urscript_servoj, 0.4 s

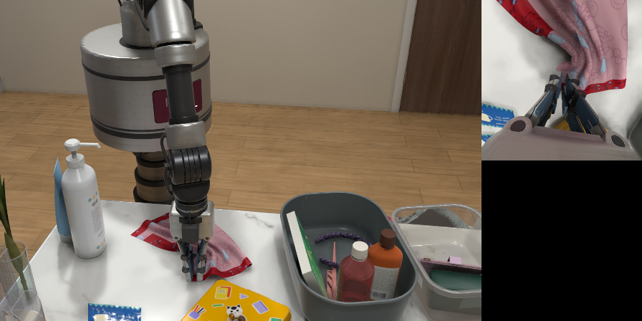R joints 22 78 78 -1 24 17, 515 -192 21, 0 -1 -100, 62 78 0, 9. Torso joints 181. Camera 1262 -633 788, -69 52 -50, 60 80 0
servoj([0.3760, 1.3658, 1.3534, -0.0111, 0.4206, 0.3041])
rq_move(236)
set_torso([0.181])

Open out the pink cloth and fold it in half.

servoj([0.4762, 1.3841, 1.3027, 0.0029, 0.4521, 0.0400])
rq_move(235)
